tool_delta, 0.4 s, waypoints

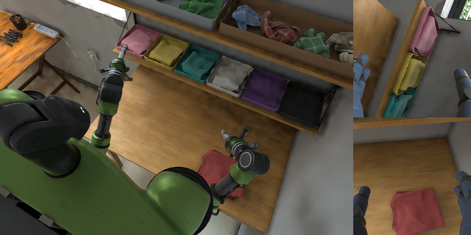R 276 871 403, 36 74 57, 87 -5 -48, 126, tips 0 -75 145, 12 74 147, -12 74 147. L -221 787 746, 11 58 81, -1 -81 58, 126, tips 0 75 146, 12 -73 147, -12 -74 147. Base. Camera 2017, 1 86 50, 100 -1 0

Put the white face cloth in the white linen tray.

done
